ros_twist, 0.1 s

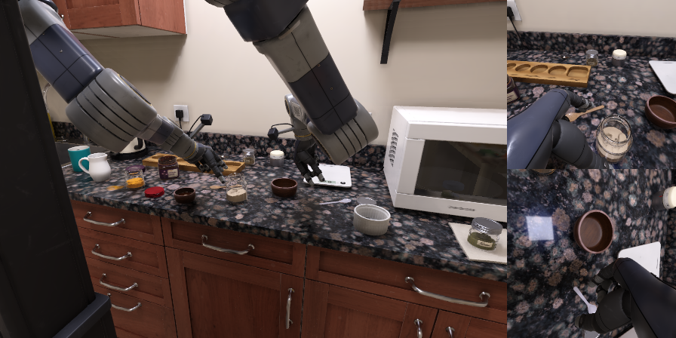R 531 -273 90, -20 -59 -79, 69 48 -53, 35, tips 15 15 127, 16 81 129, 5 49 100, -10 40 66, -21 39 59. L 471 12 97, 25 -53 -81, -91 -41 -1, 93, tips 16 8 124, 24 -99 126, 6 -101 126, -10 -41 66, -21 -39 60. Base. Camera -262 -352 409, 88 31 -35, 33 -94 -1

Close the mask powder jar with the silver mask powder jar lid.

right_twist: {linear: {x: 0.000, y: 0.000, z: 0.000}, angular: {x: 0.00, y: 0.00, z: 0.00}}
right_gripper: {position: 0.096}
right_thumb: {thumb_x: 0.000, thumb_y: -0.037, thumb_z: -0.007}
right_index: {index_x: -0.002, index_y: 0.070, index_z: -0.020}
right_middle: {middle_x: 0.008, middle_y: 0.053, middle_z: 0.000}
right_ring: {ring_x: 0.000, ring_y: 0.000, ring_z: 0.000}
right_little: {little_x: 0.000, little_y: 0.000, little_z: 0.000}
left_twist: {linear: {x: 0.000, y: 0.000, z: 0.000}, angular: {x: 0.00, y: 0.00, z: 0.00}}
left_gripper: {position: 0.093}
left_thumb: {thumb_x: 0.000, thumb_y: 0.000, thumb_z: 0.000}
left_index: {index_x: 0.000, index_y: 0.000, index_z: 0.000}
left_middle: {middle_x: 0.000, middle_y: 0.000, middle_z: 0.000}
left_ring: {ring_x: 0.000, ring_y: 0.000, ring_z: 0.000}
left_little: {little_x: 0.000, little_y: 0.000, little_z: 0.000}
cmd_vel: {linear: {x: 0.000, y: 0.000}, angular: {z: 0.00}}
